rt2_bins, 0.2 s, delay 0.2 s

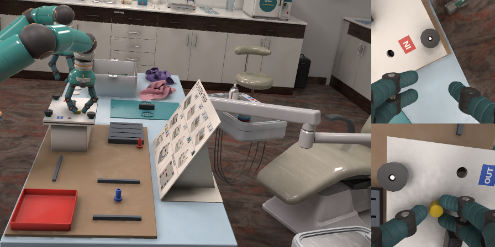R 431 86 148, -6 -1 -100, -98 -17 6, 12, tips 0 -15 145, 12 15 146, -12 13 145. L 351 267 204, -1 0 -100, -87 50 1, 33, tips 0 26 145, 12 -25 146, -12 -24 146. Base. Camera 571 -1431 720, 14 92 -37, 99 -11 10

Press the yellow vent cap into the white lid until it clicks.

0 128 128 133 128 128 128 220 128 127 128 128 127 129 128 129 129 128 128 128 128 128 128 188 128 128 128 128 128 128 128 128 128 128 128 128
